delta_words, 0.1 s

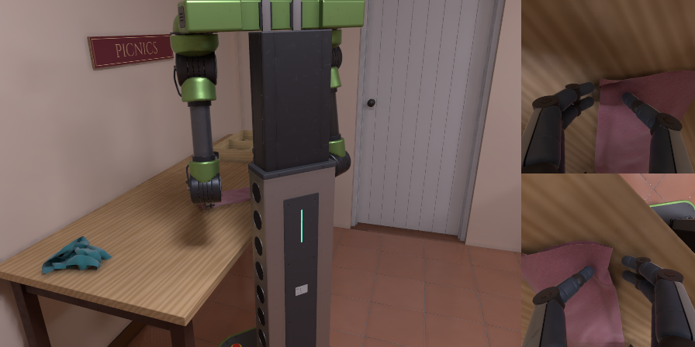R -30 700 1672, 0 100 0, 38 0 -93, 38, tips 0 -28 145, 12 27 146, -12 27 146. L -258 700 1568, 0 100 0, -44 0 90, 38, tips 0 28 146, 12 -27 146, -12 -27 146. Base. Camera 726, -1 34 94, 100 3 0

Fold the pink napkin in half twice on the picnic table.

R right 1 down 6 tipaway 0 open 1t500500500i500500500m500501500 L down 5 tipaway 0 close 1t500500500i500500500m500500500 B500500500
